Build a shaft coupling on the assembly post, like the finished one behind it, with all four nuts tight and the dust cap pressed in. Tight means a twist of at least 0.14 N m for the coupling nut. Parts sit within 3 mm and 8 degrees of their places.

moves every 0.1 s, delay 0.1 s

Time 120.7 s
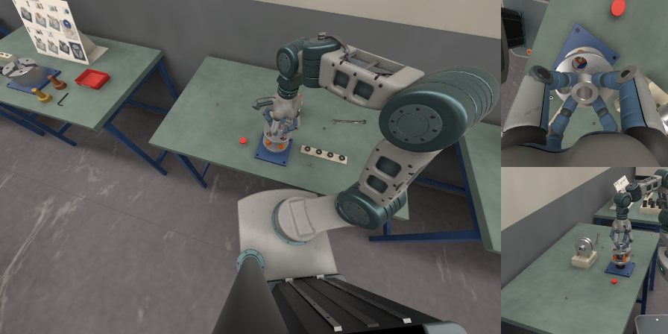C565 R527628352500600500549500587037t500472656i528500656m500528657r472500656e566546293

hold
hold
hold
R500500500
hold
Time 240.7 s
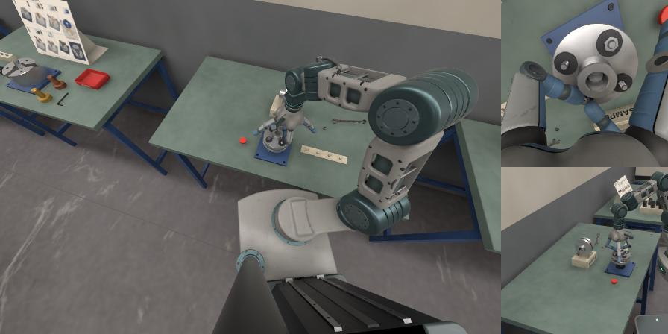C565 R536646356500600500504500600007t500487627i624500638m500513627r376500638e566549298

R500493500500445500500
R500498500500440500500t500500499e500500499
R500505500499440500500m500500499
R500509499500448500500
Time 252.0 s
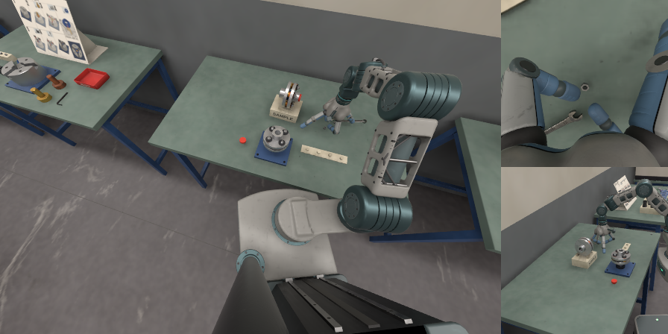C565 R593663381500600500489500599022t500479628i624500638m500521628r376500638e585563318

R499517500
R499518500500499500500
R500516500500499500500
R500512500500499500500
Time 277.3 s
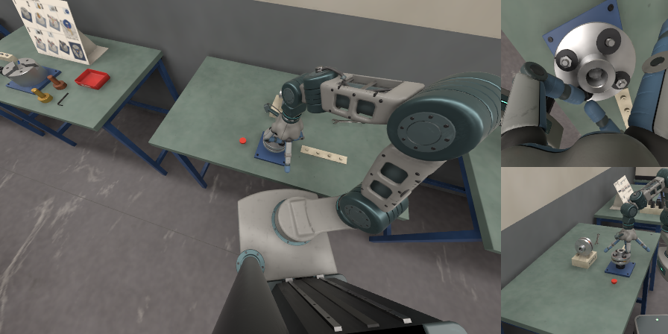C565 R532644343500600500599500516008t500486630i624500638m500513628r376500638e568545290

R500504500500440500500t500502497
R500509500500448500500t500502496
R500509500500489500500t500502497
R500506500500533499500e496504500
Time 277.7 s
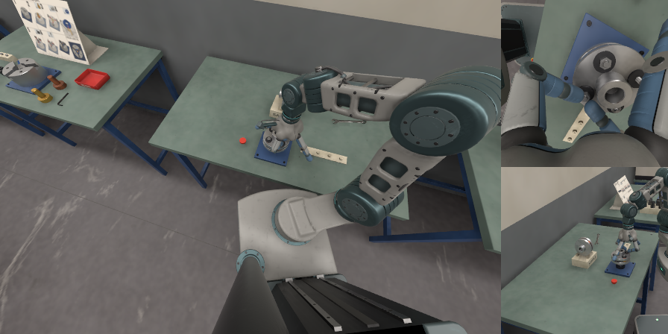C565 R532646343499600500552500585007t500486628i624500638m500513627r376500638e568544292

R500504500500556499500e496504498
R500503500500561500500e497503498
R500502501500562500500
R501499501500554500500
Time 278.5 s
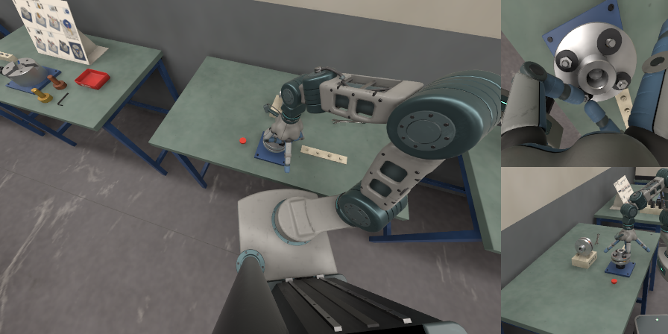C565 R532644343500600500597500526007t500487628i624500638m500513628r376500638e568544290

R500505500500440500500
R500509500500448500500e497502504
R500508500499489500500e496503502
R501507500500534500500t500498503
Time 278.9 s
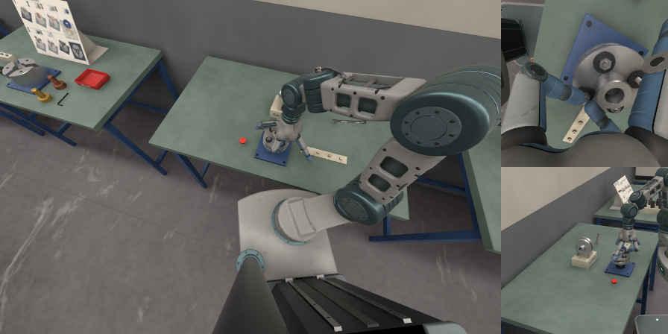C565 R532645343500600500554500584006t500489625i624500638m500513628r376500638e568544291

R501507500500557500500t500497504
R501506500500561500500
R501504500499561500500t500496506
R501502500499553500500t500496507
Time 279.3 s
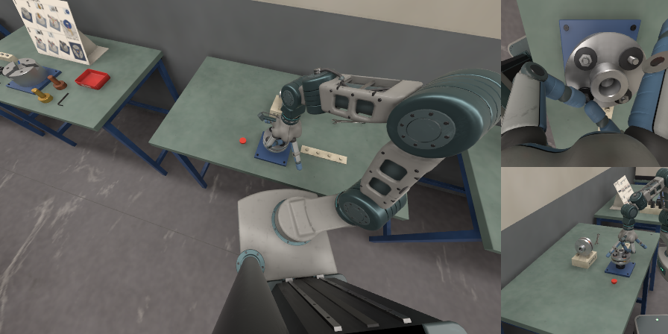C565 R532646343499600501593500536005t500489624i624500638m500513627r376500638e568545291

R501498500499513499500t500495507
R501494500500469499500t500495507
R500495500500445500500e501499498
R499499500500440500500t500499501
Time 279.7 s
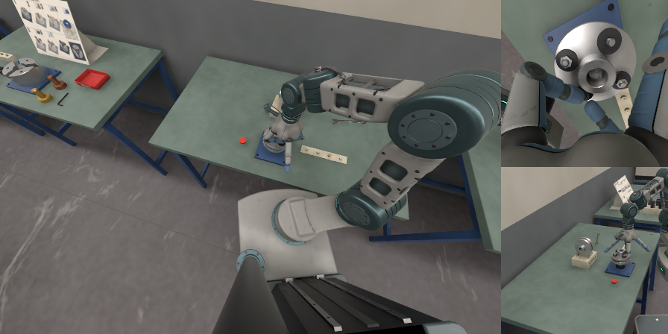C565 R532644343500600500599500515009t500486629i624500638m500513628r376500638e568544290

R500505500500440500500t500502497
R500509501500448500500t500503496
R500509500500489500500
R500506500500534500500
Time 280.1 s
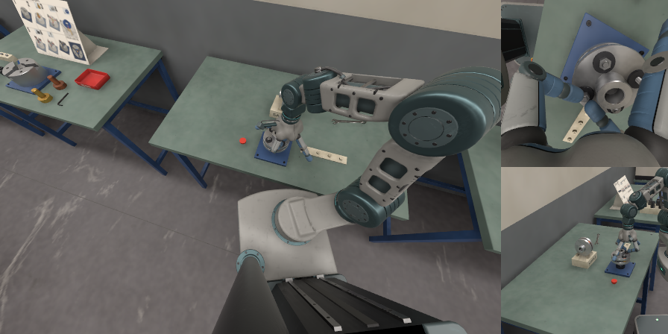C565 R532646343500600500552500586008t500486628i624500638m500513628r376500638e568544291

R500504500500556500500
R500503500500561500500t500501500e497504497
R501501500500562500500m500499500
R501498500499553500500
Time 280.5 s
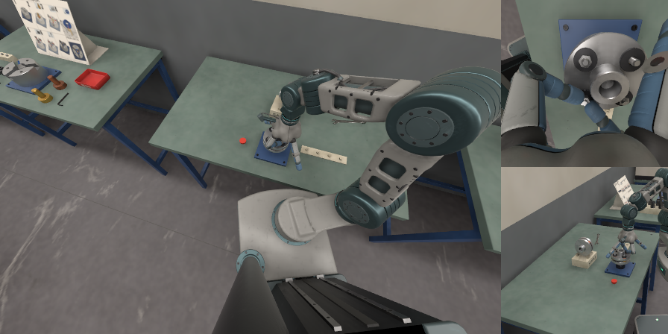C565 R532647343500600500593500536008t500487627i624500638m500514627r376500638e567545291

R501494500499512500500
R501491500500468500500t500501500
R500493500500445500500t500501500m500499500
R499498501500441500500
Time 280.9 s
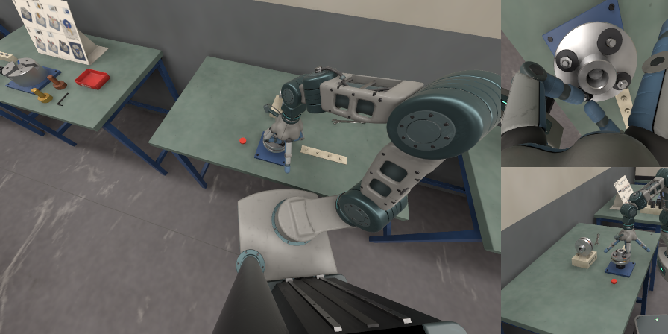C565 R532644343500600500596500526007t500487627i624500638m500513627r376500638e568544290

R500505500500440500500
R500509500500448500500t500499500e497502503
R500509500500489500500
R501507500500534500500
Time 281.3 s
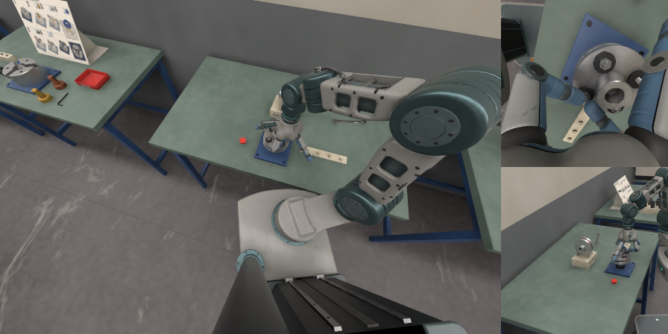C565 R532645343500600500554500584005t500488625i624500638m500513627r376500638e568544291

R501507500500556500500t500498504m500501501
R500506500500561500500
R501504500499562500500t500497506
R501503500499557500500t500496507
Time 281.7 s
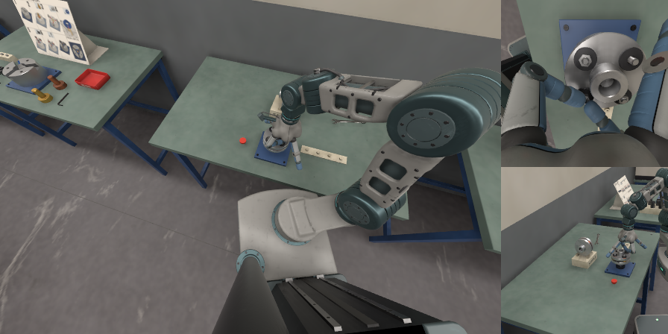C565 R532646343500600501597500525005t500489624i624500638m500513626r376500638e568545291

R501503500500537499500t500496507e497503498
Rt500496507m500500501
R501504500499503500500t500495507
Rt500495507
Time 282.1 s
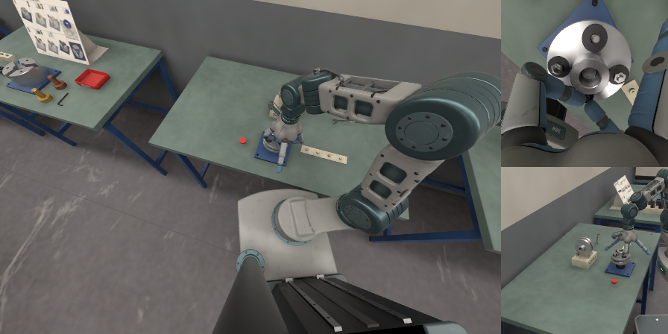C565 R532645343500600501598500482006t500489625i624500638m500513628r376500638e567545290

Rt500494508
R501503500500497500500m500500499
R501499500500477500500t500494508
R500496500500454499500
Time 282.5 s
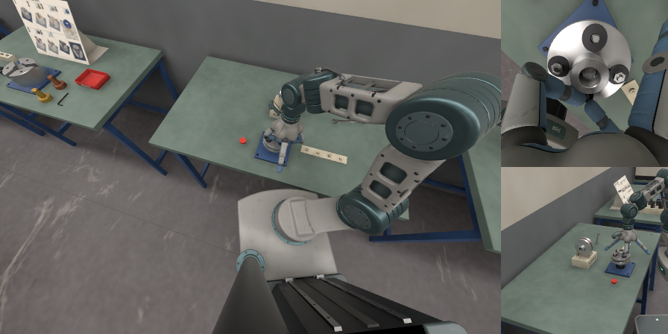C565 R532645343499600500599501484006t500488626i624500638m500513628r376500638e568545290

R499497500500442499500t500495506
R499499500500440500500t500500499
R500505500500441500500t500503495
R500509500500449500500t500504494
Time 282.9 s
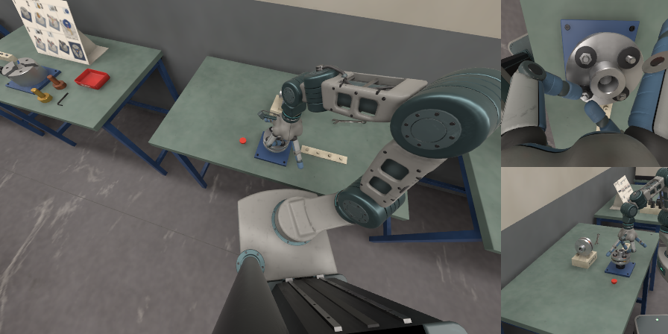C565 R532644343499600500576500565011t500484632i624500638m500513627r376500638e569544291

R500509500500489499500e495503502
R500505500500533499500
R501503499500556500500m500500501
R500503500500561500500t500501500
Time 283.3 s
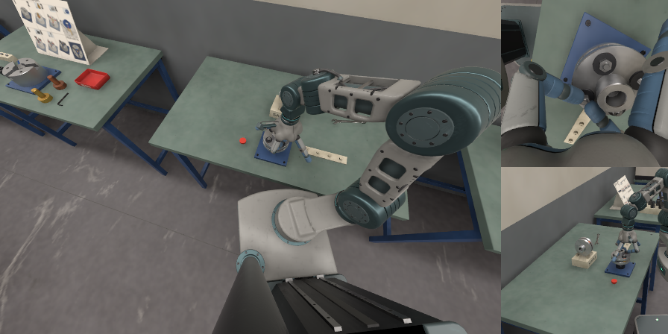C565 R532646343500600500570500572008t500486627i624500638m500514627r376500638e567545292

R501501500500562500500
R501498500500553500500
R501494500500512500500m500499501
R500491500500468500500
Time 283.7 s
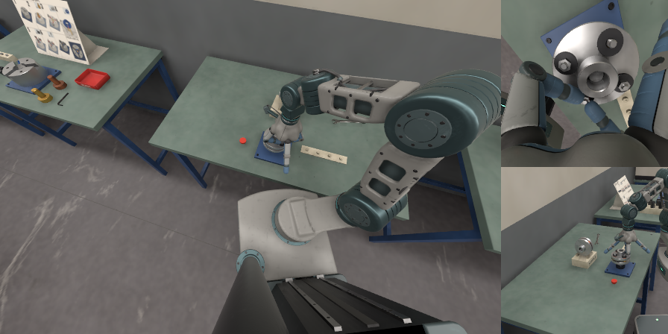C565 R532646343500600500600500496008t500486628i624500638m500514627r376500638e567545291

R500493500500445500500
R500498500500440500500e501500500
R500505500500440500500
R500509500500448500500
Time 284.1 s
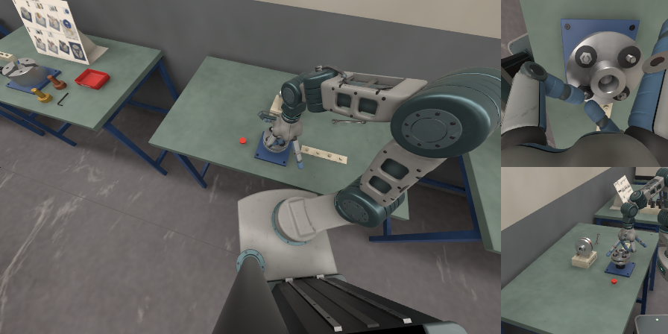C565 R532644343500600500576500565007t500487628i624500638m500513628r376500638e569544290

R500509501499489500500
R500506500499533500500
R500505500500556500500m500501501
R500505500500561500500e496504497
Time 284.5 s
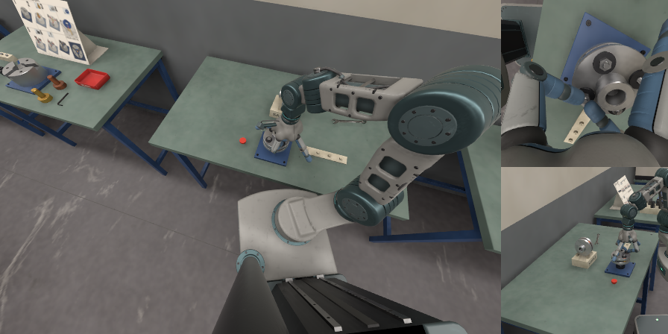C565 R532646343500600500569500572006t500487626i624500638m500513626r376500638e568544292

R500503500500562500500m500501502
R500500500500554500500t500499502
R501496501499513500500t500499502
R501492501500468500500t500499502m500500502
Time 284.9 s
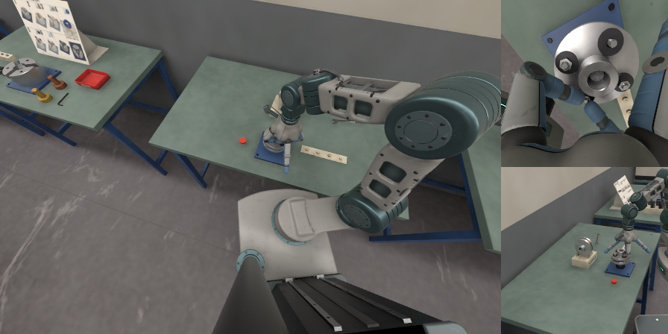C565 R532646343500600500600500493007t500487627i624500638m500513627r376500638e568545290

R500494500500445500500t500500501
R499498500500440500500t500501500m500499500
R500505500500440500500
R500509500500448500500t500500499m500500499
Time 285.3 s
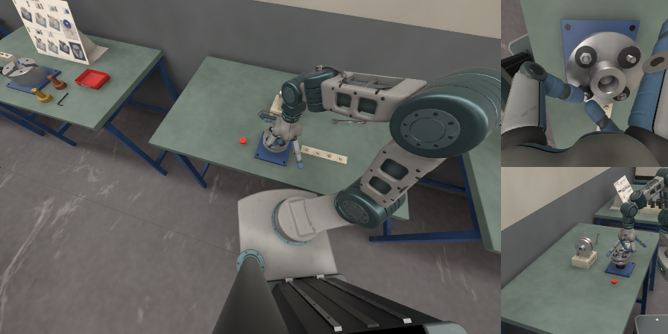C565 R532644343500600500583500556008t500487628i624500638m500513628r376500638e569544291

R500509500500489500500e496503502
R500506500500534500500
R500505500500557499500
R500504500499561499500m500500502
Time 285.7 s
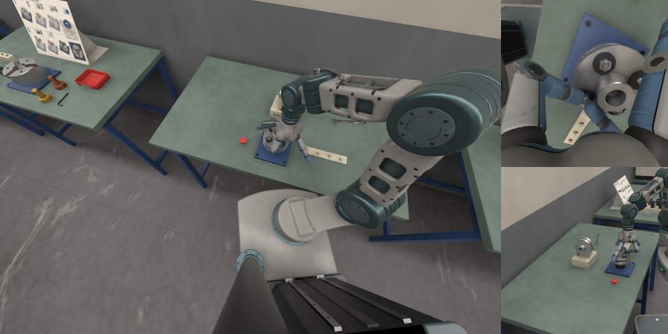C565 R532646343500600500577500564007t500487626i624500638m500513626r376500638e567545292

R500502500500561500500t500500502
R501500500500553500500
R501496500500512500500m500500503
R500492500500468500500
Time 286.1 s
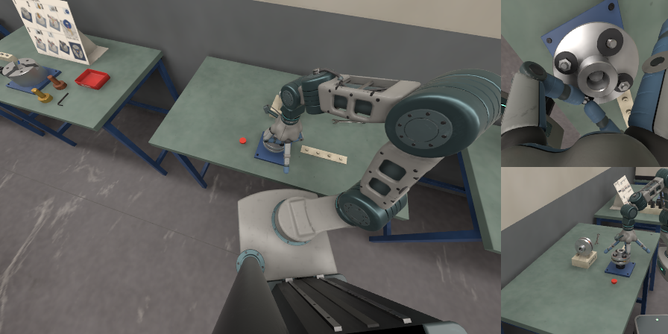C565 R532646343500600500600500496007t500487627i624500638m500513627r376500638e567545291

R500493500500446500500e502499497
R500498500500441500500m500500499
R500505500500440500500
R500509501500448500500
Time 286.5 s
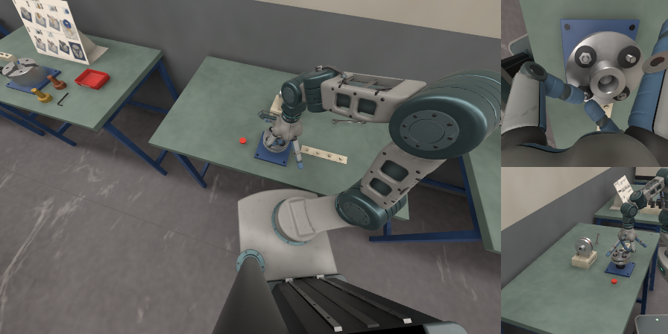C565 R532644343500600500583500556007t500487628i624500638m500513629r376500638e568544290

R500509500500489500500t500500499
R500506499500533500500
R501505500500556500500
R501504500499561500500t500499502e496504498
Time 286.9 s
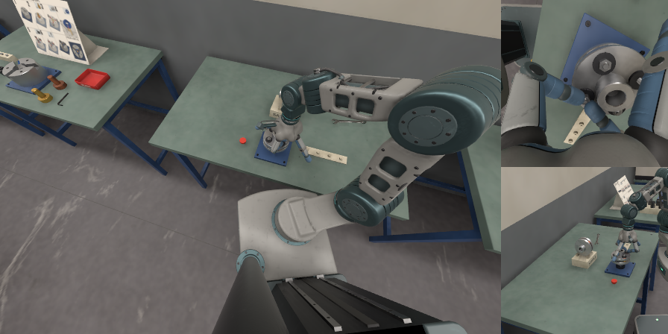C565 R532646343499600500570500572006t500487626i624500638m500513626r376500638e568544292

R501503500499562500500m500500502e496504497
R501500500500554500500t500499503
R500496500500512500500
R500492500500468500500m500500502
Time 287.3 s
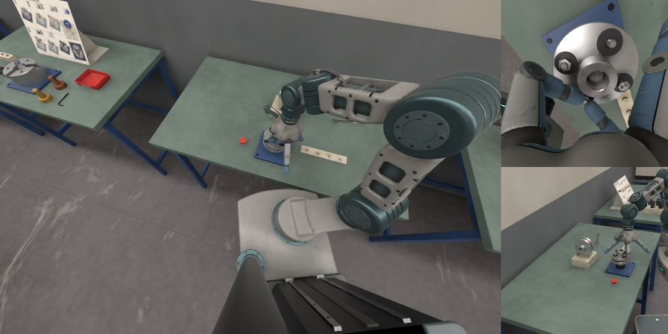C565 R532646343500600500600500496007t500487627i624500638m500513627r376500638e567545290

R500494500500445500500m500500501
R500498500500441500500t500501499m500500499
R500505500500440500500m500500499
R500509500500448499500
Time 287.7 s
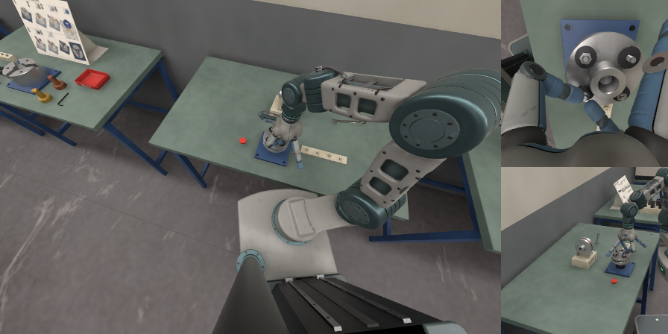C565 R532644343499600500576500565007t500487628i624500638m500513628r376500638e568544291

R500509500500489499500
R500506500500533500500e497504499
R500505500500556500500e497505497
R500504500500561500500m500500502e497504498
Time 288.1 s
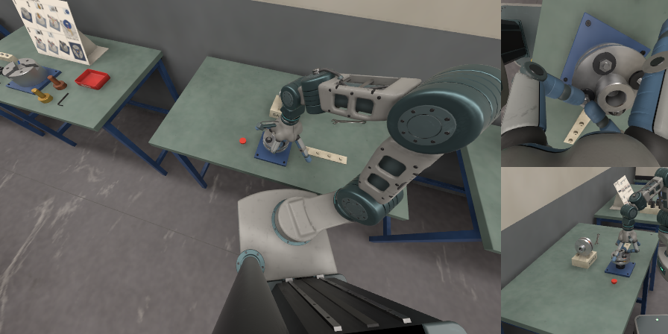C565 R532646343500600500577500564006t500487626i624500638m500513626r376500638e567545292

R500502500499562500500t500499502e498503498
R501500500500554500500
R501496500500513500500m500500503
R501492500500468500500
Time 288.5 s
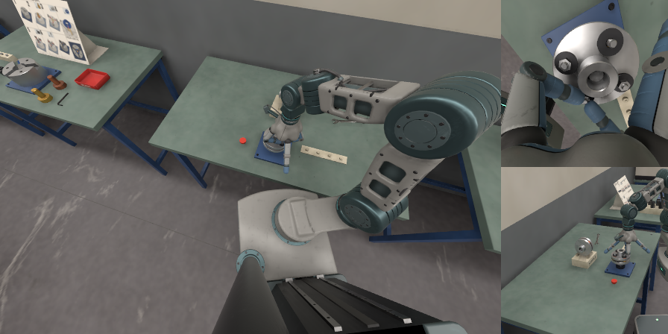C565 R532646343500600500600500496007t500487627i624500638m500513627r376500638e567545291

R500493500500445500500m500500501
R499498500500440500500m500500499
R500505500500440500500t500501499
R500509501500448500500
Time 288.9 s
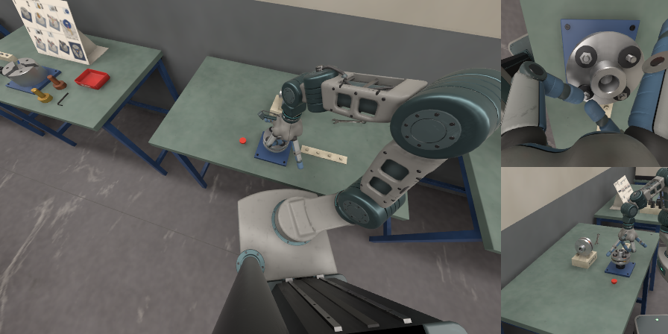C565 R532644343500600500576500565008t500486628i624500638m500513628r376500638e569544291

R500509500500489500500
R500506500500533499500e495503500
R500505500500556499500e495504498
R500504500500561500500t500499502e497504499
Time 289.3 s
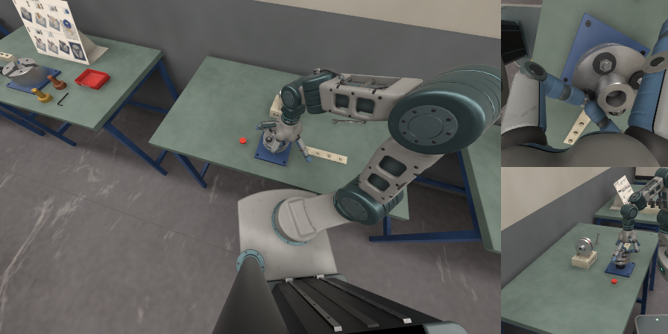C565 R532646343500600500577500564007t500487626i624500638m500513627r376500638e567545292

R500502500499562500500e499503498
R501501500499558500500
R501501500500537500500t500500502m500499502
R501501500500515500500
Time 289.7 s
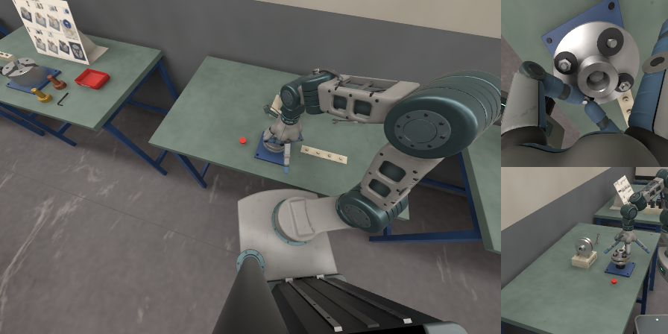C565 R532646343500600500600500494008t500486627i624500638m500514627r376500638e567545291

Rt500501501
hold
R500501500500496500500t500501500
R501497500500476500500m500499500
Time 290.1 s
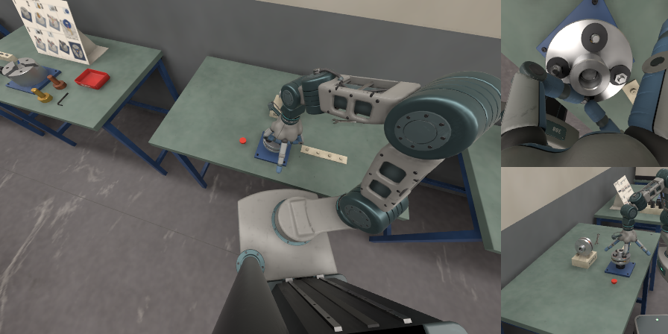C565 R532646343500600500598500482008t500486629i624500638m500513628r376500638e567545290

R501492500500454500500t500501499
R500493500500443500500m500499499
R500498500500441500500m500500499
R500505500500440500500
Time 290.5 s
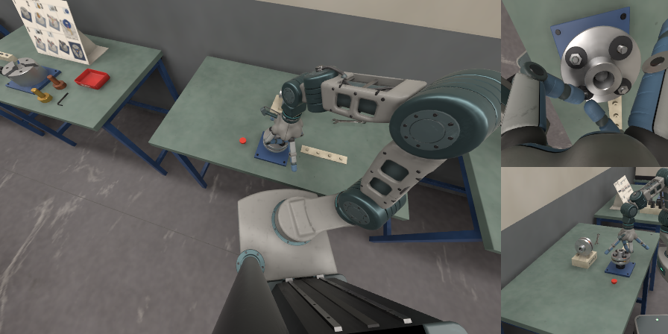C565 R532644343500600500588500547006t500487628i624500638m500513628r376500638e569544291

R500509501500448500500
R500509500500489500500
R500507500500534499500e495504500
R500506500499556499500e494505499
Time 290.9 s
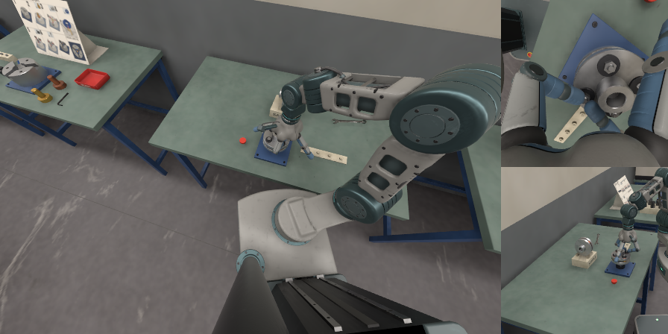C565 R532646343499600500562500578007t500487626i624500638m500513627r376500638e568544292

R500505500500561500500t500499502
R500502500500562500500m500500502
R501500500500558500500
R500500501500537500500
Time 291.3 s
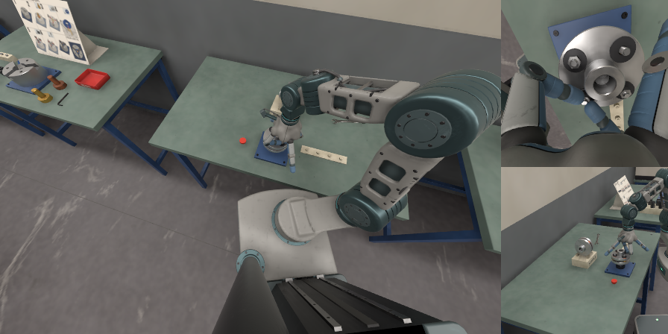C565 R532646343500600500599500514008t500486627i624500638m500514627r376500638e567545291

hold
R501501500500503500500
Rt500501500m500499500
R501500500500500500500t500495500m500505500
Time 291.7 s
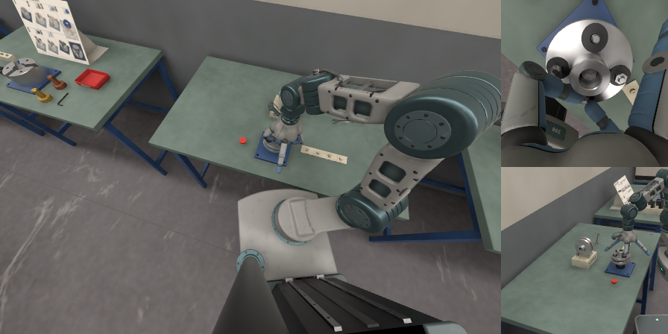C565 R532646343500600500598500482009t500486628i624500638m500514628r376500638e567545291

R501497500500495500500
R500494500500489500500t500495500m500506500
R500493500500487500500t500498500m500502500
R500496500500487500500
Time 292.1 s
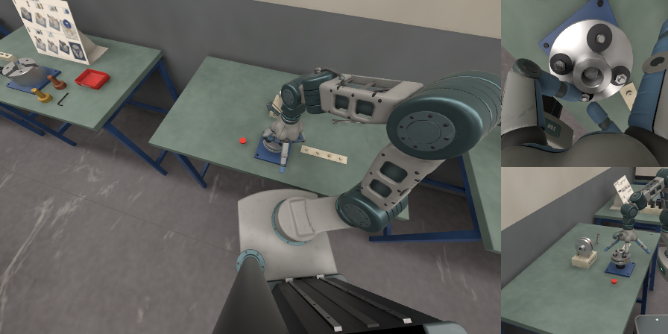C565 R532644343500600500600500493019t500481628i624500638m500519628r376500638e568545290

R500498500500492500500t500501499m500499499
hold
hold
hold
R500488501t500498500m500503500
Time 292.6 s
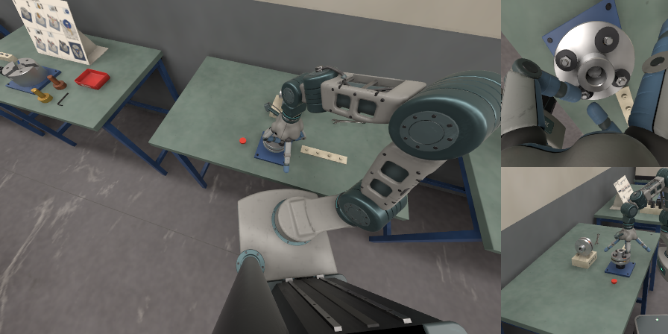C565 R532644343500600500600500502018t500481627i624500638m500518627r376500638e568545290

R502478499
R517481492
R533493485t500499500m500501500
R545502480499500500500
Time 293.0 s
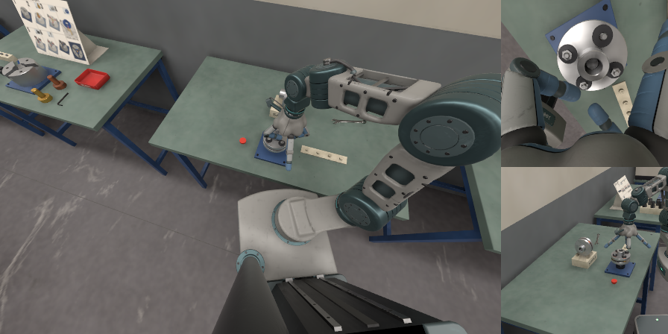C565 R537637341500600501600500502022t500480627i624500638m500521627r376500638e573543282

R549507478
R550509477
R550510477
R550510478500499499500
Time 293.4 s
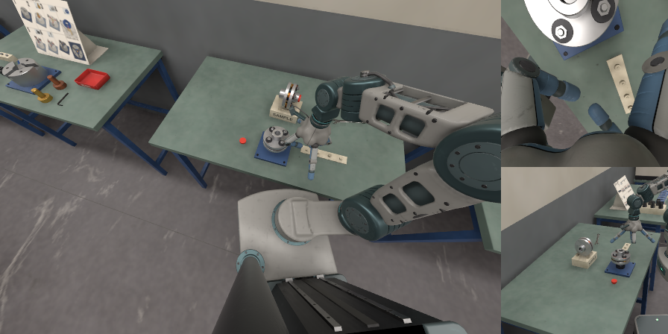C565 R557640331499600500600501503023t500479627i624500638m500521627r376500638e578542269

R550511478
R549511477
R549511477
R550510478500500500500
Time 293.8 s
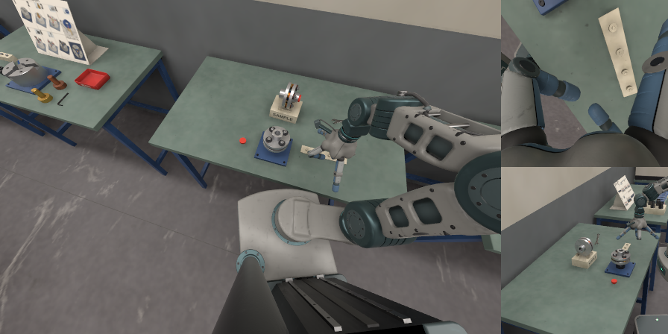C565 R576644323500600500600500504023t500479627i624500638m500521627r376500638e579542261

R550511478
R550511477
R550511478
R550510478500499499500
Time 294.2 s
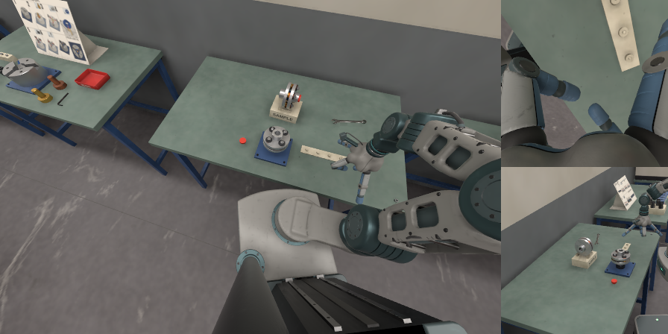C565 R600649312499600500600501504023t500479627i624500638m500521627r376500638e579542258

R550510478
R550511478e517506504
R550511478
R549512477
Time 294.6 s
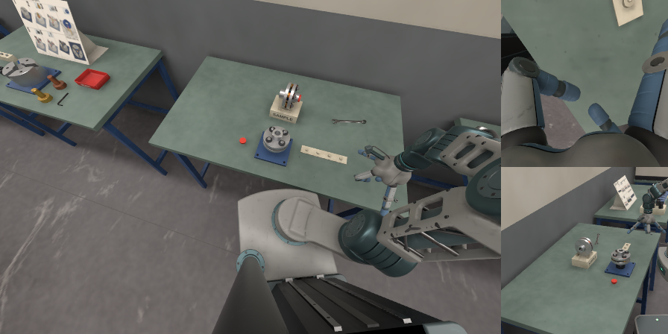C565 R618653303499600500600501505023t500479627i624500638m500521627r376500638e583543259

R549512479
R548514480
R545514481
R534515486500499499500
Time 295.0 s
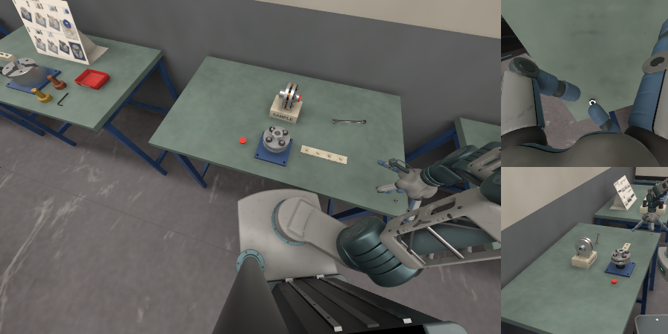C565 R639659294499600500600501505023t500479627i624500638m500521627r376500638e595547262

R522513491
R510508496
hold
R500500501
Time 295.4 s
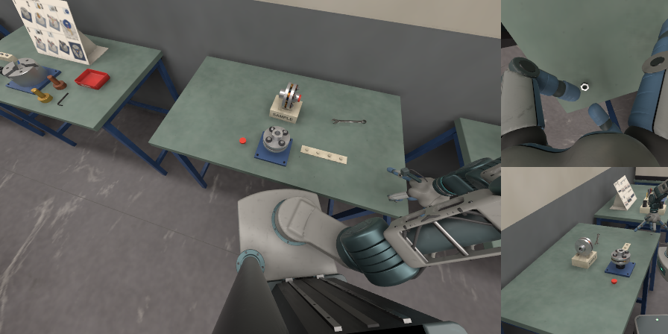C565 R650664289499600500600501506023t500479627i624500638m500521627r376500638e603551263

hold
hold
hold
R499509500500501500500
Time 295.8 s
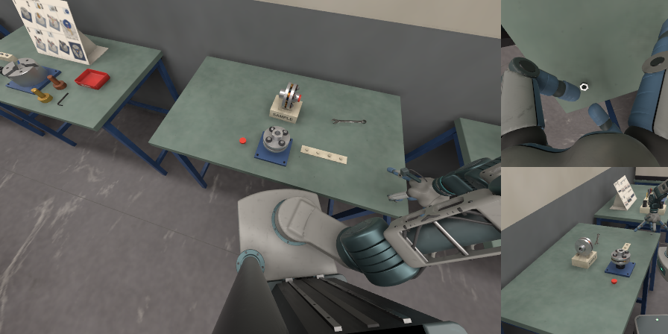C565 R650664289500600500600500506023t500479627i624500638m500521627r376500638e603551263

R499517500500502500500
R499520500
R499517500500501499500
R499510500500501499500
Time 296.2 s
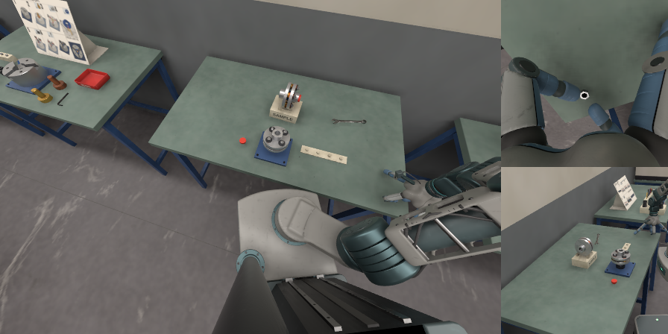C565 R649670289500600500600500504023t500479627i624500638m500521627r376500638e606553264

hold
Ri498500502
hold
Rt500505500m500495500
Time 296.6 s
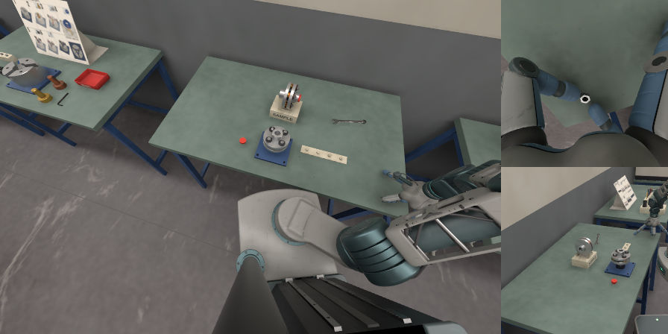C565 R649672289500600502600500503023t500479627i626500636m500521627r376500638e606553265

hold
Rt500505500m500495500
Rt500505500m500495500
Rt500505500m500495500
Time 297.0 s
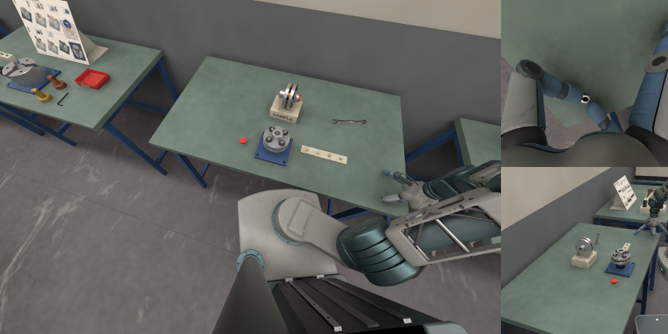C565 R649672289500600502600500503011t500485627i626500636m500516627r376500638e606553265

Rt500505500m500495500
Rt500505500m500495500
Rt500500499m500500499
Rt500501498i497500503m500498497r501500501
